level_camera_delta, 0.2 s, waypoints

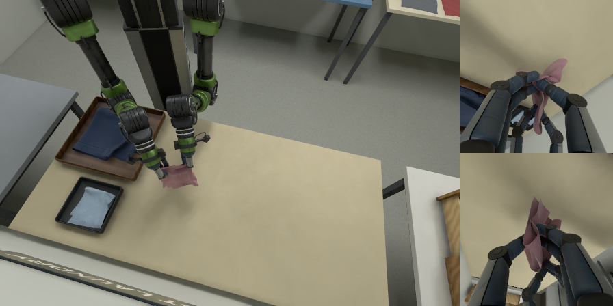R -217 830 357, 19 98 -6, -24 10 96, 0, tips 0 -9 146, 12 5 148, -12 6 148. L -133 826 396, -7 99 -14, 32 -11 -94, 0, tips 0 8 143, 12 -4 146, -12 -3 145. Base. Camera 1016, 3 88 47, 100 -3 0

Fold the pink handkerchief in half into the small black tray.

R454499482497512499500t500531481i500476487m500474486 L457500473497512499500t500477486i500520489m500519489 B500500500
